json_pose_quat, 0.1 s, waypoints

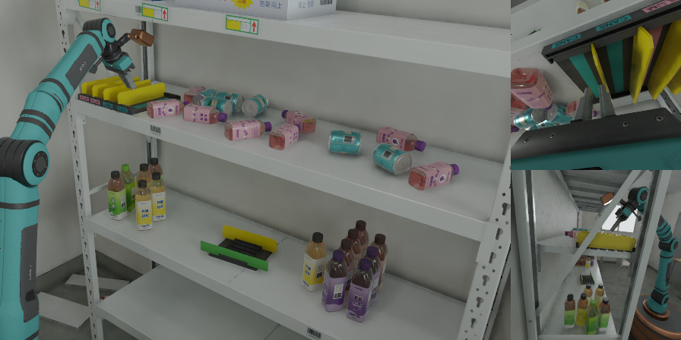R 792 99 594, 49 -13 -86, 30 96 2, 13. Base. Camera -661 -961 1043, 85 33 -40, 38 -92 5
{"arm": {"position": [0.792, 0.099, 0.594], "rotation": [0.262, 0.147, 0.953, -0.030], "gripper": 0.013}, "base": [0.000, 0.000, 0.000]}

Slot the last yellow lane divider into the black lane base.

{"arm": {"position": [0.704, 0.045, 0.571], "rotation": [0.224, 0.351, 0.908, -0.055]}}
